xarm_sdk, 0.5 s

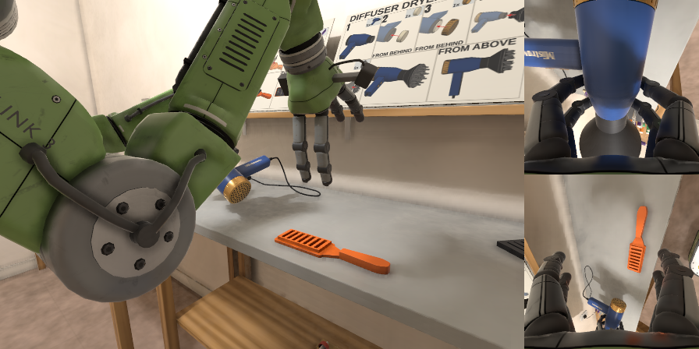R 435 -207 230, 58 -1 -81, -81 2 -58, 126, tips 18 -75 147, 18 74 147, -18 74 147, -18 -74 146. L 532 200 131, 41 37 -83, -90 28 -32, 68, tips 18 43 146, 18 -42 146, -18 -33 146, -18 35 146. Base. Camera -17 -416 293, 76 61 -22, 62 -78 -4
right.set_servo_cartesian([434.7, -206.8, 229.7, -144.2, 0.4, -91.4])
right.set_gripper_position(850)
right.move_thumb(18.0, -74.6, 146.8)
right.move_index(18.4, 74.4, 146.7)
right.move_middle(-18.4, 74.1, 146.7)
right.move_ring(-18.4, -74.4, 146.1)
left.set_servo_cartesian([532.2, 199.8, 131.1, -158.6, 26.8, -97.2])
left.set_gripper_position(461)
left.move_thumb(18.4, 42.8, 146.2)
left.move_index(18.4, -41.6, 146.3)
left.move_middle(-18.4, -33.5, 146.5)
left.move_ring(-18.4, 34.6, 146.4)
base.move(0.0, 0.0, 0.0)

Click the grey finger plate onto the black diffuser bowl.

right.set_servo_cartesian([434.4, -206.9, 229.8, -144.3, 0.4, -91.4])
right.move_thumb(18.1, -74.0, 146.8)
right.move_index(18.4, 74.2, 146.0)
right.move_middle(-18.4, 73.5, 146.0)
right.move_ring(-18.4, -74.3, 146.2)
left.set_servo_cartesian([527.4, 213.1, 124.0, -171.2, 15.6, -96.4])
left.set_gripper_position(362)
left.move_thumb(18.4, 15.0, 140.7)
left.move_index(19.4, -0.6, 134.2)
left.move_middle(-17.4, 6.5, 131.4)
left.move_ring(-17.4, -6.5, 131.4)
base.move(0.1, 0.0, 0.0)
